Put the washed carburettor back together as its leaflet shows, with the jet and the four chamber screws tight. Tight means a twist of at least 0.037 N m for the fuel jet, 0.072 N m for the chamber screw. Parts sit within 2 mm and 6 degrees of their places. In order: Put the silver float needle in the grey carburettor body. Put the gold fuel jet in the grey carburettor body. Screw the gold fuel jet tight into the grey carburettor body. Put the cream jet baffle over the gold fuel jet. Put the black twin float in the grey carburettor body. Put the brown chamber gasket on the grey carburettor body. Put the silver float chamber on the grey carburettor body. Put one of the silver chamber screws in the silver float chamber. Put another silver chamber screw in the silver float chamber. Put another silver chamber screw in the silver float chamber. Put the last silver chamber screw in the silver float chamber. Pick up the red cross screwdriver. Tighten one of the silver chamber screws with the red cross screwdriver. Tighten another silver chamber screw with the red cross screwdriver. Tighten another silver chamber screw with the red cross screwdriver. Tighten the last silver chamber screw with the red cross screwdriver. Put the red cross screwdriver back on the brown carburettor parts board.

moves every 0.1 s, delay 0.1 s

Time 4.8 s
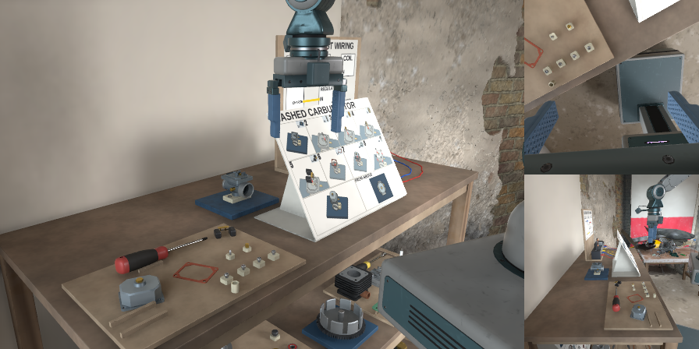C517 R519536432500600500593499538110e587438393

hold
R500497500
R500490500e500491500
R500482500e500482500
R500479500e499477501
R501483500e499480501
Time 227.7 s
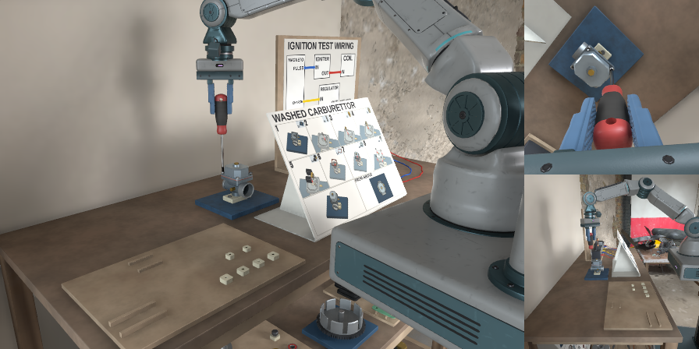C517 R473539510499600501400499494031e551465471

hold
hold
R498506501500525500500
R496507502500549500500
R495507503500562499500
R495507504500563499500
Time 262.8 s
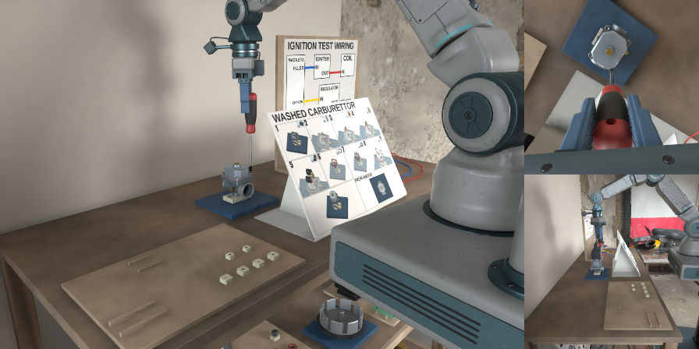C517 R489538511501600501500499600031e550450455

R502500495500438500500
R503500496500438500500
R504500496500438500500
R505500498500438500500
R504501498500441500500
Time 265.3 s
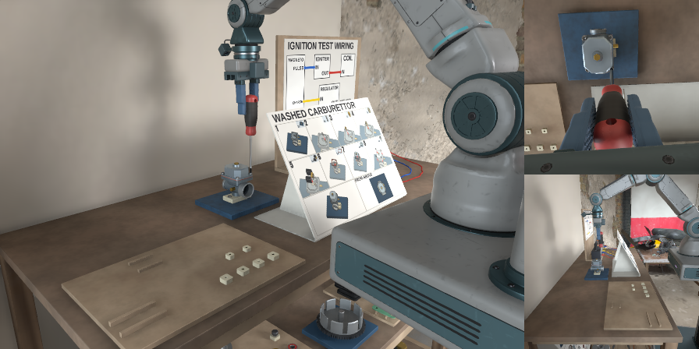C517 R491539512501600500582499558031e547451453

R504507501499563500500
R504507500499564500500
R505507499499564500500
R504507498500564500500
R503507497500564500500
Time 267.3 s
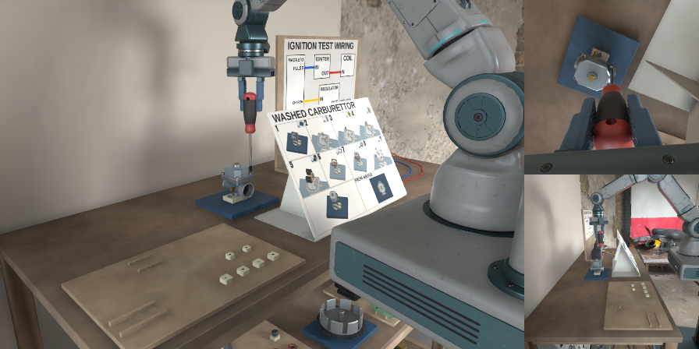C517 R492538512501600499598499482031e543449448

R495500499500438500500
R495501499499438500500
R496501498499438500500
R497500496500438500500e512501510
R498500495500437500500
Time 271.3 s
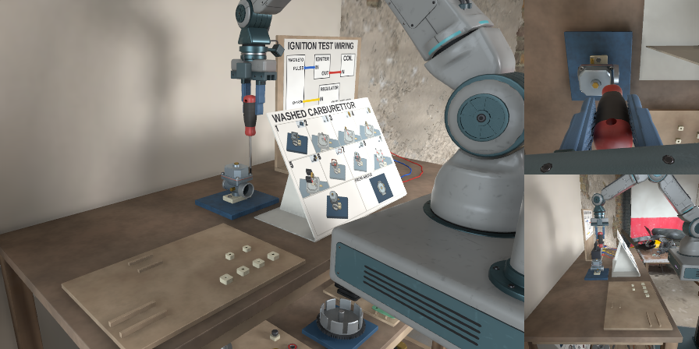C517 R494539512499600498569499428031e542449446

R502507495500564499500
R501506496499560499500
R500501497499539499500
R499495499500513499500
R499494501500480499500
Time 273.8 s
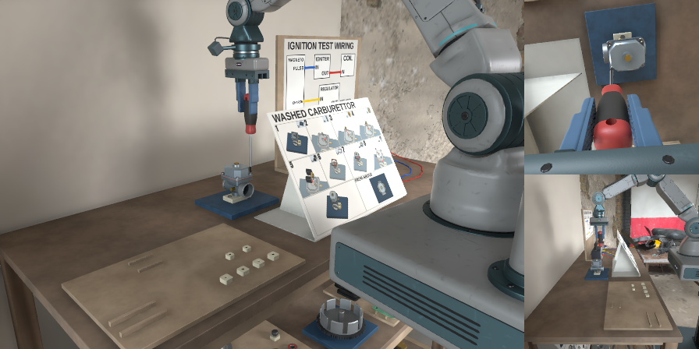C517 R490538508500600502417499555031e556450458

R504501498500442500500
R503505499500462500500
R501509499
R500508499
R500506499499500500500
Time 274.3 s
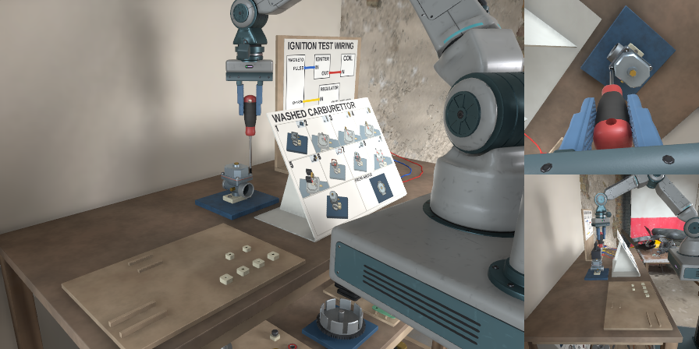C517 R491540507499600503400499503031e561451461

hold
hold
hold
R499506501499525500500
R497507502498549500500
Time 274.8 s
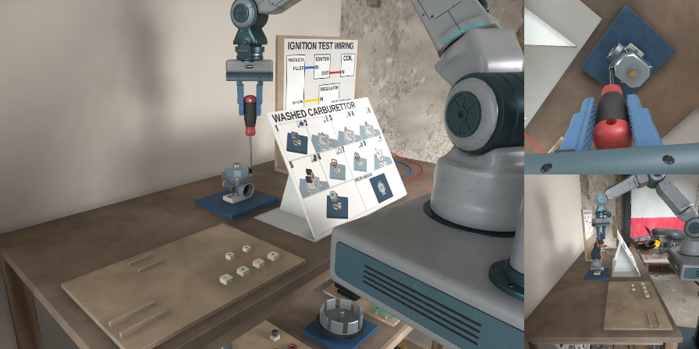C517 R491540508499600503401498513031e560451460

R496507502499562500500
R496507502499563499500
R497507503499564500500
R498507505499564500500
R499507505499564500500
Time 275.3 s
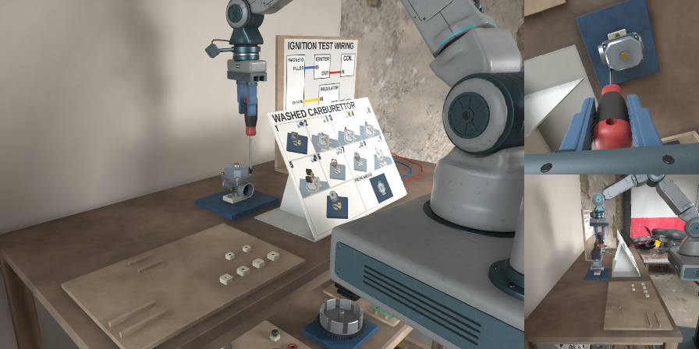C517 R489540510501600502464498593031e552450456

R500507505499564500500
R501507505499564500500
R502507504499564500500
R503507503499564499500
R504507502500564499500
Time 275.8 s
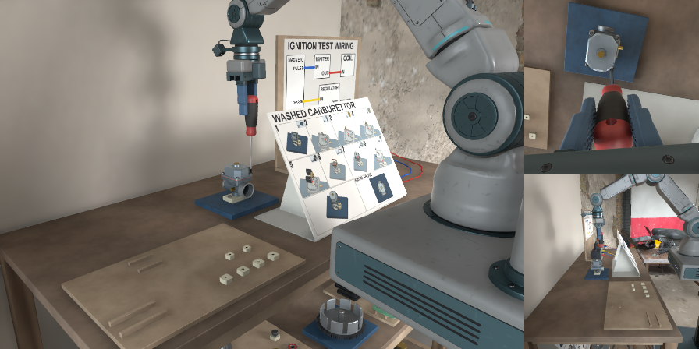C517 R490540512501600500558500581031e547451453

R505507501500564499500
R505507501499564500500
R505507501499564500500
R504507500499564499500
R503507498499564499500
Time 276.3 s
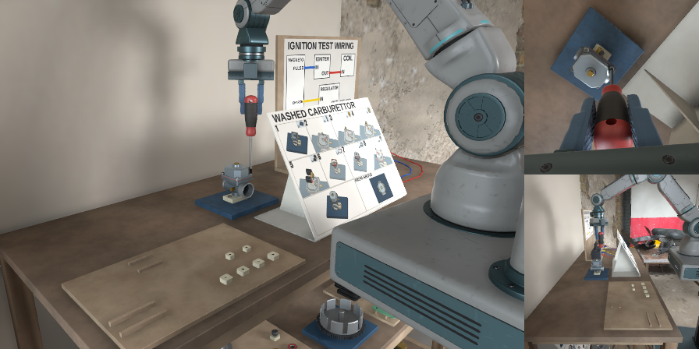C517 R493540512499600499599500485031e543450449

R503507497500564499500
R503507496500564499500
R502507496499564499500
R501507496499564499500
R500506495499559499500
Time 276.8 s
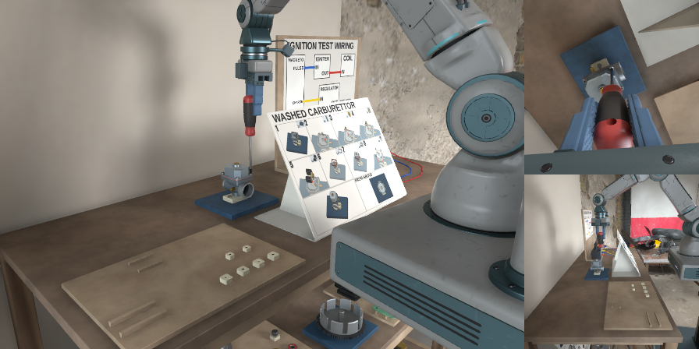C517 R494540510498600499532500405031e538449442

R500500496500539499500
R499494498500513499500
R500493501499482500500
R501495504499458500500
R500499506500445500500
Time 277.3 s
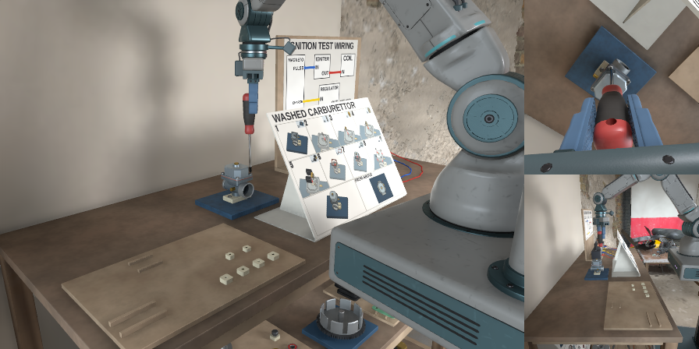C517 R494538509499600499507499400031e536448439

R498500505500442500500
R497499503500442501500
R496499502500443501500
R496500503500443500500
R496500502500442500500
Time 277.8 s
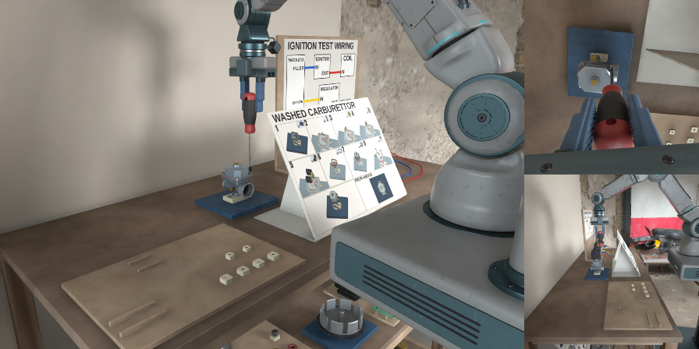C517 R493538512500600498588499452031e541449445

R496500501500442500500
R496501500500442500500
R496500499500442500500e509502511
R496500498500442500500e510501510
R497499497500443500500e510501508
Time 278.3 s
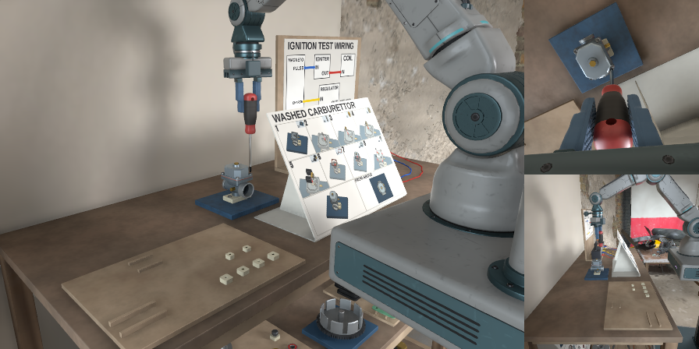C517 R490538512501600499587499550031e544450450

R497500496500443500500
R498501496500442500500
R499502496500446500500
R499505497500465500500
R499509499500486500500
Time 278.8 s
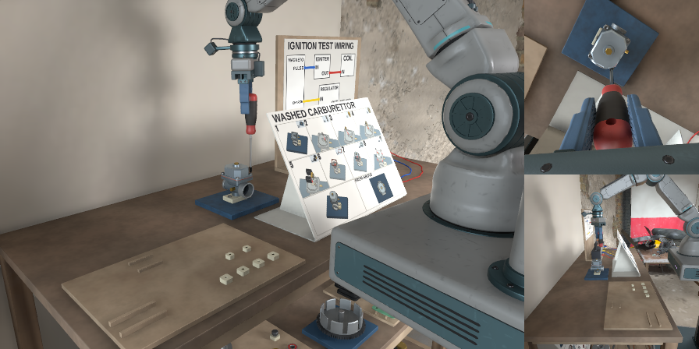C517 R489539511502600501508499600031e549450454

R499508500500497500500
hold
hold
R500506502500523500500
R501507503500546500500
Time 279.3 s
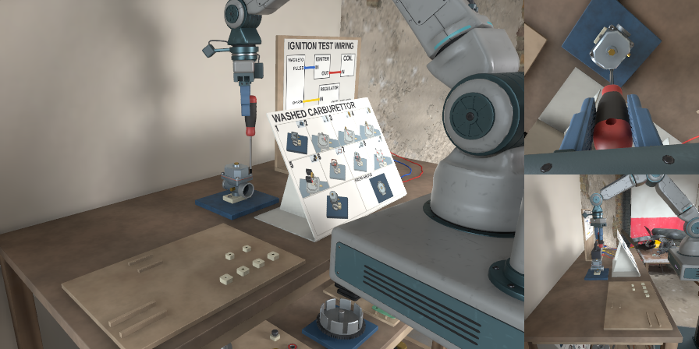C517 R489540511502600501504499600031e549451455

R502508503500558500500
R504508503500559501500
R504508503499560500500
R504508502499560500500
R504508501499559499500
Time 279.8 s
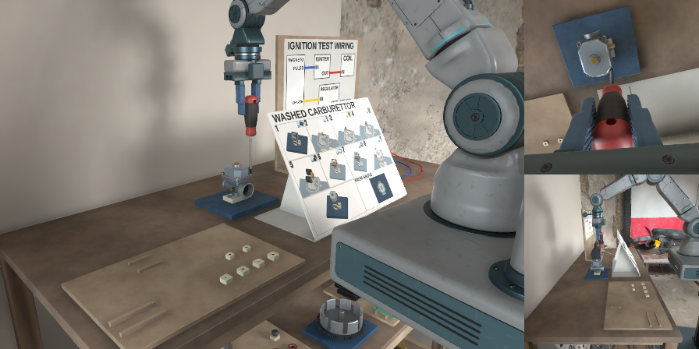C517 R491540513501600499590499543031e544451451

R504508500500559500500
R504508499500560500500
R504507499499560500500
R504507498499559500500
R503507497499559500500
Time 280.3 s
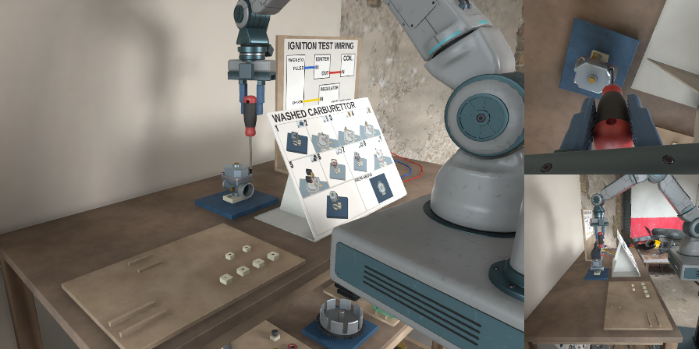C517 R493540512499600499589500455031e541450447

R502507495500560499500
R501507495500560499500
R501507495499560500500
R499500502500491500500
hold
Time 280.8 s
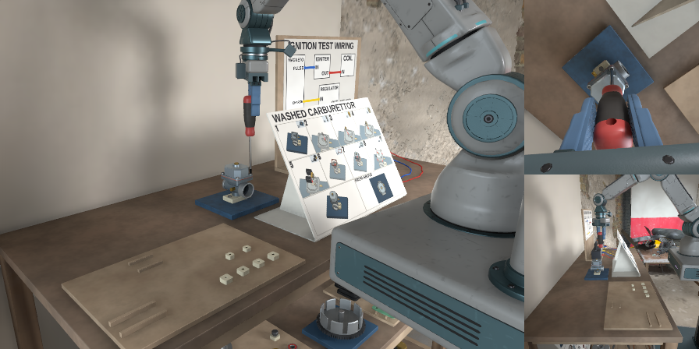C517 R494540510498600500514500401031e537449440

hold
hold
hold
R500494500500499500500
R500487501500498500500
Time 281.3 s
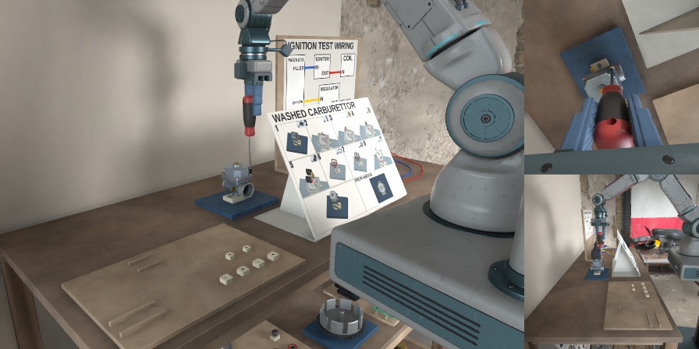C517 R494540511499600499545499411031e538449442

R499475500500496501500
R498466498501496501500
R492479492501497499500
R482492488501497498500
R469499479502497497500
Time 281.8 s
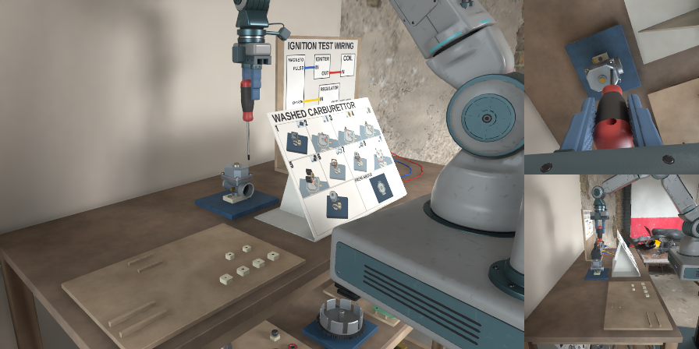C517 R491530509500600500550500414031e540447440

R461502472502496496500
R457505468503495495500
R457507467503495495500
R459508464504496495500
R461510462505496494500
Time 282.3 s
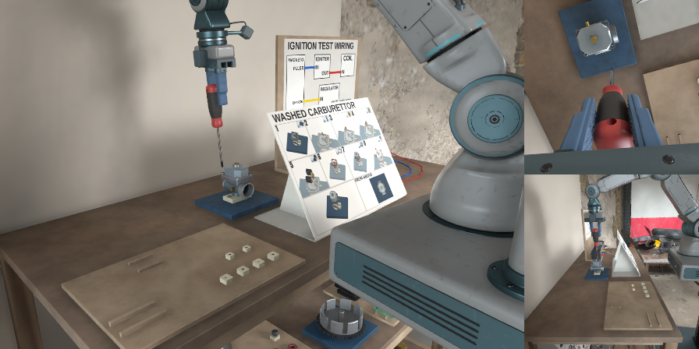C517 R472532495507600505557500418031e530450434

R462513461505496493500
R463516461505496492500
R467519459505496492500
R470520457506496493500
R478521454507496492500
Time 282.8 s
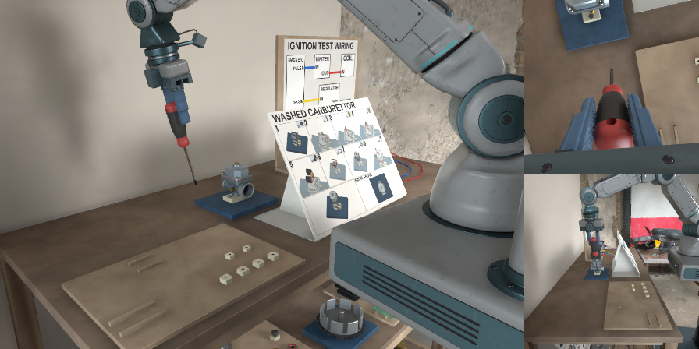C517 R452540472520597516563500422031e514460421

R486521452508496491500
R496523451508496490500
R504524451509496490500
R509524452509496490500
R509522454508496491500
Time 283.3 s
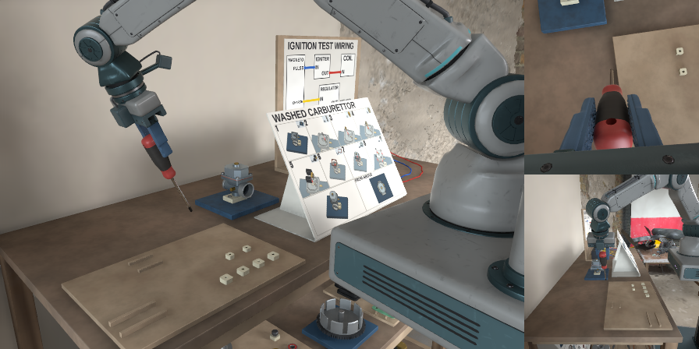C517 R450551450533589531568500426031e508465407

R506519465506497493500
R503516477504498495500
R502515488502499497500
R500515493
R500515496
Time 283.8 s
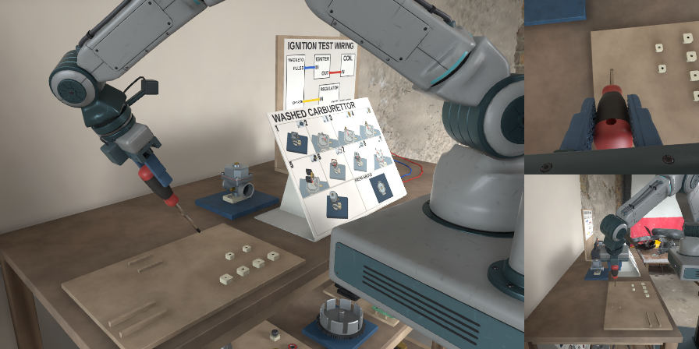C517 R452561436540583540571500429031e504470394

R500513498
R500508499
hold
hold
hold
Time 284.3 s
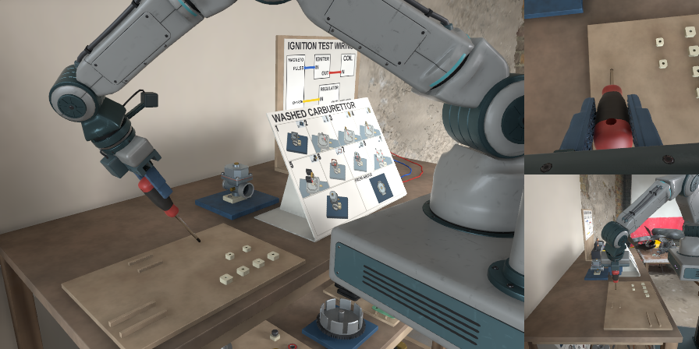C517 R452565435540583540571500429031e503472394

R496506496497500503507
R492511492495500505500
R488515489493500507500
R489515489493500507500
R489516488492500508507
R489517488492500508500
